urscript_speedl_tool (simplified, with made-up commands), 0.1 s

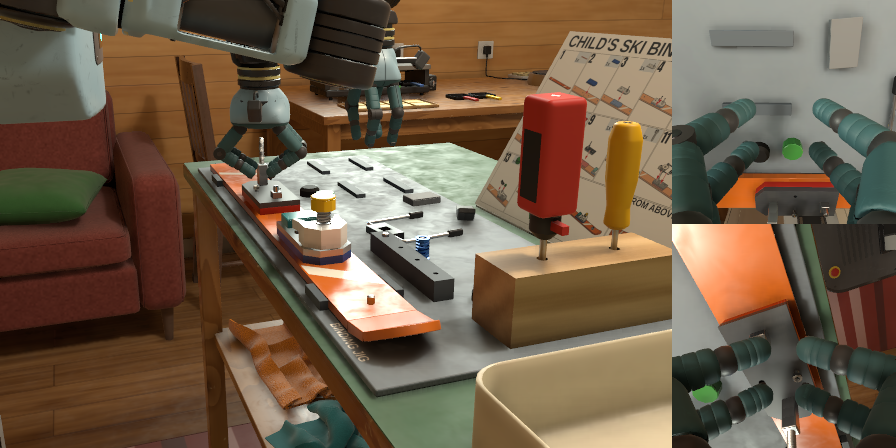R -107 257 1025, 0 100 1, -100 0 -2, 14, tips 18 -15 109, 19 15 109, -19 15 109, -19 -15 109. L 59 211 1143, 0 100 0, 34 0 -94, 39, tips 19 28 131, 19 -28 131, -19 -28 131, -19 28 131. Base. Camera 1140, 0 30 95, 100 0 0

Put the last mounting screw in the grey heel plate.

right: speedl(in_tool([0.186, -0.107, 0.003, 0.01, 0.06, -1.86]), a=5)
right: rq_move(222)
right: set_thumb([0.000, 0.000, 0.000])
right: set_index([0.000, 0.000, 0.000])
right: set_middle([0.000, 0.000, 0.000])
right: set_ring([0.000, 0.000, 0.000])
left: speedl(in_tool([0.000, 0.000, 0.000, 0.00, 0.00, 0.00]), a=5)
left: rq_move(163)
left: set_thumb([0.000, 0.000, 0.000])
left: set_index([0.000, 0.000, 0.000])
left: set_middle([0.000, 0.000, 0.000])
left: set_ring([0.000, 0.000, 0.000])
set_base([0.000, 0.000, 0.00])
